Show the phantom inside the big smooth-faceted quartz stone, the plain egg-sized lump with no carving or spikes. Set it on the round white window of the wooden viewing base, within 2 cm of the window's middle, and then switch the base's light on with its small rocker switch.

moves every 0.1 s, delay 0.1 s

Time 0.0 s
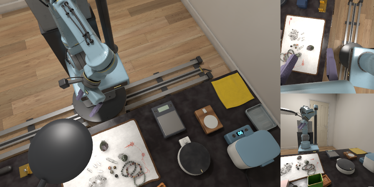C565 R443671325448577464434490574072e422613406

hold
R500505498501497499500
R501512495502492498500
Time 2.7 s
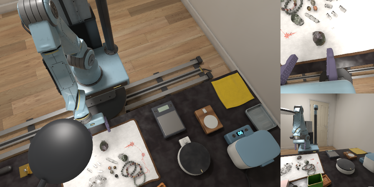C565 R448722301521582447407500462072e419617376

hold
R501500500
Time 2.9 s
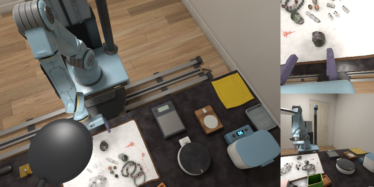C565 R448725300526581447410500457072e416618372

hold
hold
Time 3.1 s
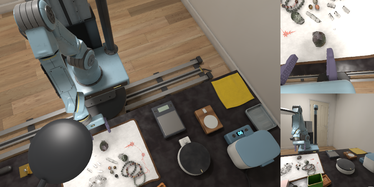C565 R448725300525581447410500457072e417618372

R503507495
R506514490e513506481
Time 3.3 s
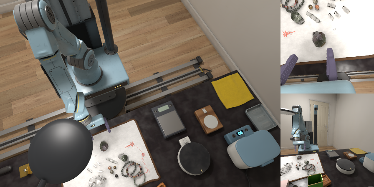C565 R448725300525581447410500457072e417618372

R508518488e517508477
R507519488e517510476
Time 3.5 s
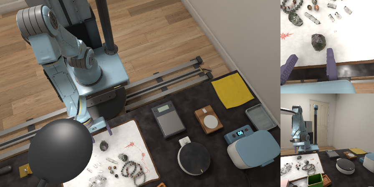C565 R450729297526581447410500457072e419620368

R506518488e516510478
R505516490e515509481
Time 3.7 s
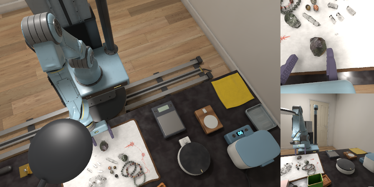C565 R451733294526581447410500457072e423622362

R505514491e514508484
R504511492500499500460e512508487
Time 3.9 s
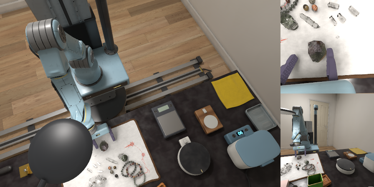C565 R452736292526581447410500457072e426624358

R504506497500499500460e510504494
R504502501500500500460e508501499
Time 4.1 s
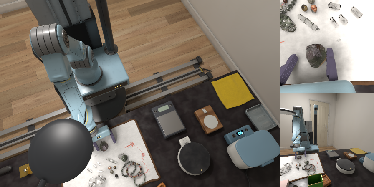C565 R453738291526581447410500456068e429626355

R502500502500500500460e504500501
R500500500500500500460
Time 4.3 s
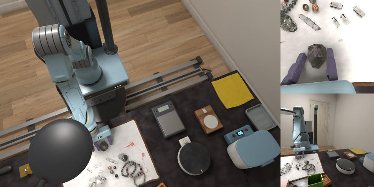C565 R454739291526581447410500456042e430626355

R500500500500500500490
R500500500500500500490
